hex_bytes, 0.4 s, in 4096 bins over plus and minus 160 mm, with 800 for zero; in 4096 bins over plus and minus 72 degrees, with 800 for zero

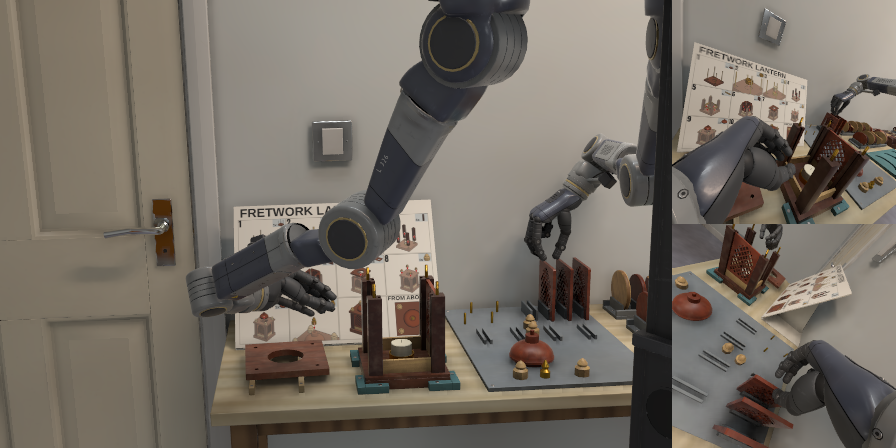R 442 441 1681, 0 100 0, -100 0 -6, 14, tips 15 32 124, 23 61 125, 6 61 125, -10 40 66, -21 39 59. L -27 435 1368, 86 49 13, 2 22 -98, 11, tips 15 -34 124, 21 -60 126, 4 -60 125, -12 -60 122, -28 -62 109. Base. Camera 581, -1 21 98, 100 3 0

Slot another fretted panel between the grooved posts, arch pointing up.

80D81193C7FF805800DA3800800800800800800800800800800800800800800800800800800800800800E41800800800800800800800800800800800800800800800800800800
